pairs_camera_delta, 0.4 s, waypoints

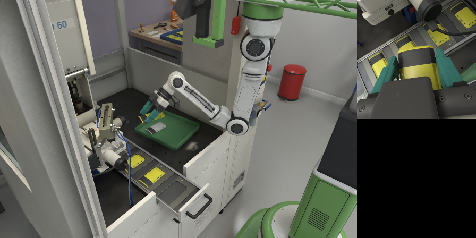R -154 -13 1270, -65 74 16, -42 -52 74, 65. Camera 962, 0 -82 -57

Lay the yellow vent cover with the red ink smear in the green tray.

position x=+53 y=+28 z=+112 rotation rx=-0.2 ry=+21.2 rz=+15.5 grip=-5
